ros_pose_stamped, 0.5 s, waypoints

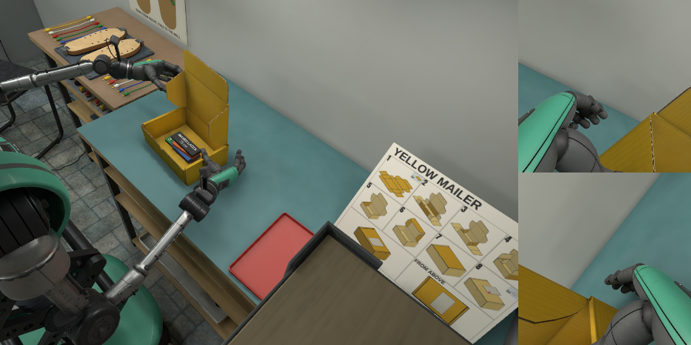R 557 -146 68, 54 84 -10, 82 -55 -17, 96, tips 23 -9 123, 21 104 125, 4 106 125, -13 107 122, -28 104 102. L 600 112 163, 22 -93 -28, -97 -24 3, 74, tips 14 -1 124, 21 -90 125, 4 -91 126, -13 -92 121, -27 -93 108. Base. Camera 73 -651 826, 52 38 -76, 68 -73 10
right_pose: {position: {x: 0.5569, y: -0.1464, z: 0.0682}, orientation: {x: -0.680, y: -0.297, z: -0.558, w: 0.371}}
right_gripper: {position: 0.0960}
right_thumb: {thumb_x: 0.0234, thumb_y: -0.0086, thumb_z: 0.1233}
right_index: {index_x: 0.0211, index_y: 0.1043, index_z: 0.1247}
right_middle: {middle_x: 0.0040, middle_y: 0.1060, middle_z: 0.1254}
right_ring: {ring_x: -0.0125, ring_y: 0.1068, ring_z: 0.1215}
right_little: {little_x: -0.0285, little_y: 0.1043, little_z: 0.1023}
left_pose: {position: {x: 0.5998, y: 0.1119, z: 0.1628}, orientation: {x: 0.636, y: -0.487, z: 0.462, w: 0.381}}
left_gripper: {position: 0.0743}
left_thumb: {thumb_x: 0.0142, thumb_y: -0.0013, thumb_z: 0.1244}
left_index: {index_x: 0.0213, index_y: -0.0904, index_z: 0.1253}
left_middle: {middle_x: 0.0038, middle_y: -0.0907, middle_z: 0.1255}
left_ring: {ring_x: -0.0129, ring_y: -0.0917, ring_z: 0.1212}
left_little: {little_x: -0.0271, little_y: -0.0930, little_z: 0.1078}
base: {forward: 0.0000, left: 0.0000, turn_left: 0.000}

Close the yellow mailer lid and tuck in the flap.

right_pose: {position: {x: 0.5564, y: -0.1453, z: 0.0597}, orientation: {x: -0.678, y: -0.305, z: -0.561, w: 0.365}}
right_thumb: {thumb_x: 0.0070, thumb_y: -0.0060, thumb_z: 0.1228}
right_index: {index_x: 0.0211, index_y: 0.1062, index_z: 0.1244}
right_middle: {middle_x: 0.0040, middle_y: 0.1062, middle_z: 0.1254}
right_ring: {ring_x: -0.0125, ring_y: 0.1069, ring_z: 0.1213}
right_little: {little_x: -0.0281, little_y: 0.1041, little_z: 0.1025}
left_pose: {position: {x: 0.6060, y: 0.0817, z: 0.1671}, orientation: {x: 0.546, y: -0.583, z: 0.371, w: 0.473}}
left_gripper: {position: 0.0760}
left_thumb: {thumb_x: 0.0155, thumb_y: 0.0001, thumb_z: 0.1243}
left_index: {index_x: 0.0212, index_y: -0.0899, index_z: 0.1253}
left_middle: {middle_x: 0.0038, middle_y: -0.0912, middle_z: 0.1253}
left_ring: {ring_x: -0.0129, ring_y: -0.0922, ring_z: 0.1212}
left_little: {little_x: -0.0271, little_y: -0.0930, little_z: 0.1079}
base: {forward: 0.0002, left: 0.0000, turn_left: 0.000}
